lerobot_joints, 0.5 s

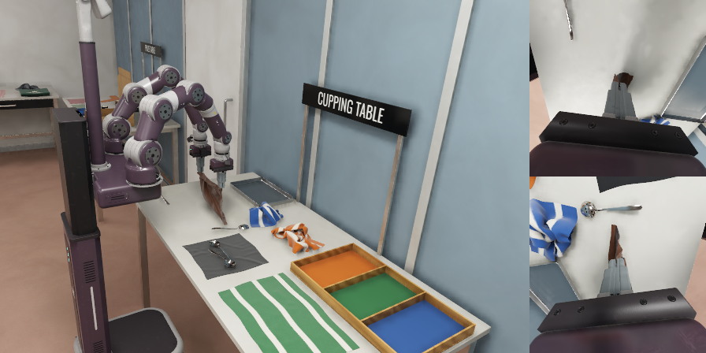R joints -19 24 39 83 0 34 -71, 441 -57 187, 0 0 -100, -100 0 0, 2. L joints -3 33 17 105 0 26 -87, 439 169 186, 0 0 -100, 100 0 0, 2. Torso joints 805. Base. Camera -324 -1560 885, 52 78 -36, 84 -53 6
{"right_j1.pos": -19.1, "right_j2.pos": 23.8, "right_j3.pos": 38.8, "right_j4.pos": 83.3, "right_j5.pos": 0.1, "right_j6.pos": 34.1, "right_j7.pos": -70.8, "right_grip.pos": 2, "left_j1.pos": -3.2, "left_j2.pos": 32.7, "left_j3.pos": 16.8, "left_j4.pos": 104.8, "left_j5.pos": -0.5, "left_j6.pos": 25.7, "left_j7.pos": -86.5, "left_grip.pos": 2, "t1.pos": 804.7, "forward.pos": 0.0, "left.pos": 0.0, "turn_left.pos": 0.0}

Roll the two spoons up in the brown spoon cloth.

{"right_j1.pos": -21.6, "right_j2.pos": 23.0, "right_j3.pos": 46.1, "right_j4.pos": 89.3, "right_j5.pos": 0.3, "right_j6.pos": 21.5, "right_j7.pos": -68.4, "right_grip.pos": 0, "left_j1.pos": -3.5, "left_j2.pos": 33.7, "left_j3.pos": 24.0, "left_j4.pos": 110.8, "left_j5.pos": -1.1, "left_j6.pos": 11.5, "left_j7.pos": -85.7, "left_grip.pos": 0, "t1.pos": 804.8, "forward.pos": 0.1, "left.pos": 0.0, "turn_left.pos": 0.0}
